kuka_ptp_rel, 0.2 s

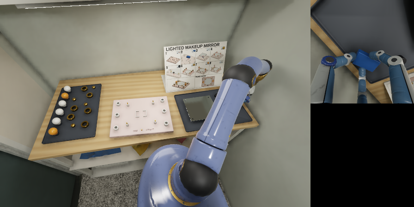R joints 34 58 -30 62 27 66 -92, 456 -452 47, 0 0 -100, 87 50 0, 35, tips 0 -23 146, 23 13 146, -23 13 146. Torso joints 530. Base. Camera 13 140 706, 59 -9 -80, -15 -99 0

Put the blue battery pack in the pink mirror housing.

PTP_REL {A1 0.03, A2 -0.17, A3 -0.02, A4 -0.19, A5 -0.11, A6 0.33, A7 0.09}
GRIP(20.2)
